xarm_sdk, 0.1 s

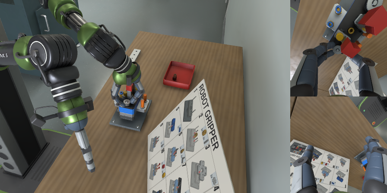R 522 -326 192, 0 0 -100, -72 70 0, 126, tips 0 -75 145, 12 74 147, -12 74 147. L 551 -58 109, 0 0 -100, 87 49 0, 18, tips 0 18 144, 12 -17 146, -12 -18 145. Base. Camera 771 -655 692, -19 72 -66, 96 28 3
right.set_servo_cartesian([522.0, -325.9, 191.9, 179.9, 0.3, -134.1])
right.set_gripper_position(850)
right.move_thumb(0.0, -75.1, 145.4)
right.move_index(11.5, 73.9, 146.6)
right.move_middle(-11.5, 73.8, 146.8)
left.set_servo_cartesian([550.9, -58.3, 109.1, -179.8, 0.0, 119.5])
left.set_gripper_position(120)
left.move_thumb(0.0, 17.6, 143.9)
left.move_index(11.5, -17.0, 146.4)
left.move_middle(-11.5, -17.6, 145.4)
base.move(0.0, 0.0, 0.0)

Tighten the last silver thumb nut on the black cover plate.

right.set_servo_cartesian([522.0, -325.8, 192.0, 179.9, 0.3, -134.1])
right.move_thumb(0.0, -75.0, 145.5)
right.move_index(11.5, 73.2, 147.1)
right.move_middle(-11.5, 73.2, 147.3)
left.set_servo_cartesian([552.0, -59.0, 109.6, -179.8, -0.1, 109.0])
left.set_gripper_position(0)
left.move_thumb(0.0, -8.3, 129.9)
left.move_index(11.5, 6.0, 135.4)
left.move_middle(-11.5, 4.4, 136.4)
